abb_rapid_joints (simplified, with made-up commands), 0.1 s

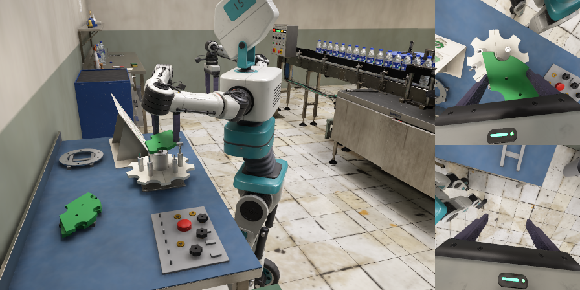R joints 118 78 -94 114 -75 109 -3, 360 -380 259, 0 0 -100, 66 -75 0, 108. L joints 114 58 -95 128 108 -94 -40, 338 223 217, 1 1 -100, -94 34 -1, 107. Torso joints 403. Base. Camera -283 1383 699, 30 -88 -37, -94 -33 1
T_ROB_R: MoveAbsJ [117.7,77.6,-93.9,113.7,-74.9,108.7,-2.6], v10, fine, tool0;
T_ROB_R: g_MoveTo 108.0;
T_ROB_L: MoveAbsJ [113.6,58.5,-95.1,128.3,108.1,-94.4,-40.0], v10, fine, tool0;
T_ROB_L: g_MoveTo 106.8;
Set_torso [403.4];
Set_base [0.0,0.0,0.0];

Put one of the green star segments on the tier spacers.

T_ROB_L: MoveAbsJ [112.2,51.1,-93.6,132.4,109.5,-90.8,-32.1], v400, fine, tool0;
T_ROB_L: g_MoveTo 96.9;
